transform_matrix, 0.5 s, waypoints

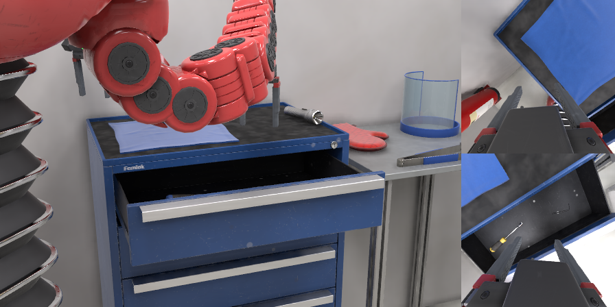R 679 -138 1060, 6 0 -100, 17 -99 0, 70. L 679 359 1093, 12 4 -99, 14 -99 -2, 69. Camera -561 -686 1399, 85 43 -30, 45 -89 -1
right matrix: 0.984 0.169 0.055 0.679 0.169 -0.986 0.005 -0.138 0.055 0.005 -0.998 1.060; gripper: 0.070
left matrix: 0.983 0.141 0.120 0.679 0.138 -0.990 0.039 0.359 0.125 -0.022 -0.992 1.093; gripper: 0.069

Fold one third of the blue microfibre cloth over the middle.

right matrix: 0.924 0.365 0.112 0.681 0.364 -0.931 0.026 -0.021 0.114 0.017 -0.993 1.055; gripper: 0.065
left matrix: 0.913 0.311 0.264 0.727 0.291 -0.950 0.113 0.380 0.286 -0.026 -0.958 1.078; gripper: 0.063
